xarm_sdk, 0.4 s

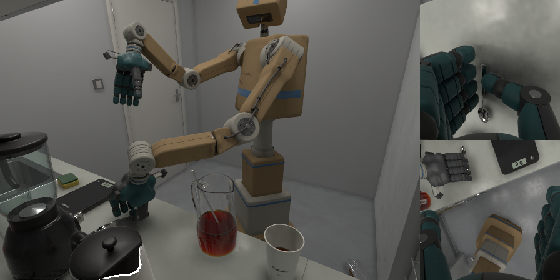R 637 85 392, 15 33 -93, 38 -89 -26, 156, tips 0 -96 181, 43 93 184, 14 93 184, -14 93 184, -43 93 184. L 657 360 26, 25 -34 -91, -54 73 -42, 7, tips 0 1 174, 43 -32 184, 14 -32 184, -14 -32 184, -43 -32 184. Camera 515 1084 527, -19 -92 -33, -98 21 -4
right.set_servo_cartesian([637.0, 84.6, 392.0, -164.6, -15.1, 19.3])
right.set_gripper_position(850)
right.move_thumb(0.0, -95.8, 180.6)
right.move_index(42.7, 92.9, 183.7)
right.move_middle(14.2, 92.9, 183.7)
right.move_ring(-14.2, 92.9, 183.7)
right.move_little(-42.7, 92.9, 183.7)
left.set_servo_cartesian([656.7, 359.9, 25.6, -155.3, 0.0, -143.8])
left.set_gripper_position(38)
left.move_thumb(0.0, 0.9, 173.6)
left.move_index(42.7, -31.9, 183.8)
left.move_middle(14.2, -31.9, 183.8)
left.move_ring(-14.2, -31.9, 183.8)
left.move_little(-42.7, -31.9, 183.8)

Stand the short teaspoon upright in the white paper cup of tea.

right.set_servo_cartesian([637.3, 84.5, 392.0, -164.6, -15.1, 19.3])
left.set_servo_cartesian([657.4, 359.9, 19.3, -155.3, 0.0, -143.8])
left.set_gripper_position(35)
left.move_thumb(0.0, 0.2, 173.9)
